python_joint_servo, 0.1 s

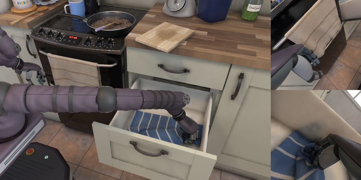R joints 70 72 41 37 84 -50 -103, 456 -827 489, 0 -2 -100, -10 -99 2, 0, tips 17 37 138, 24 48 140, 4 45 139, -13 43 136, -28 45 121. L joints -27 32 2 137 48 -27 -50, 416 24 645, 0 0 -100, -93 37 0, 25, tips 15 -22 140, 21 -61 141, 4 -62 141, -13 -62 136, -27 -65 120. Torso joints 329. Camera -300 -817 1391, 72 26 -64, 34 -94 0
right.servo_j([1.213, 1.252, 0.722, 0.639, 1.467, -0.865, -1.793])
right.gripper.move(0.000)
right.move_thumb(0.017, 0.037, 0.138)
right.move_index(0.024, 0.048, 0.140)
right.move_middle(0.004, 0.045, 0.139)
right.move_ring(-0.013, 0.043, 0.136)
right.move_little(-0.028, 0.045, 0.121)
left.servo_j([-0.479, 0.561, 0.030, 2.396, 0.844, -0.471, -0.866])
left.gripper.move(0.025)
left.move_thumb(0.015, -0.022, 0.140)
left.move_index(0.021, -0.061, 0.141)
left.move_middle(0.004, -0.062, 0.141)
left.move_ring(-0.013, -0.062, 0.136)
left.move_little(-0.027, -0.065, 0.120)
torso.move(0.329)

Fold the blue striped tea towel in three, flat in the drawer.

right.servo_j([1.212, 1.255, 0.722, 0.636, 1.468, -0.864, -1.794])
right.move_thumb(0.019, 0.065, 0.126)
right.move_index(0.019, 0.029, 0.132)
right.move_middle(0.005, 0.037, 0.135)
right.move_ring(-0.013, 0.042, 0.136)
left.servo_j([-0.480, 0.561, 0.030, 2.396, 0.845, -0.470, -0.867])
left.move_index(0.021, -0.062, 0.141)
left.move_little(-0.027, -0.065, 0.121)
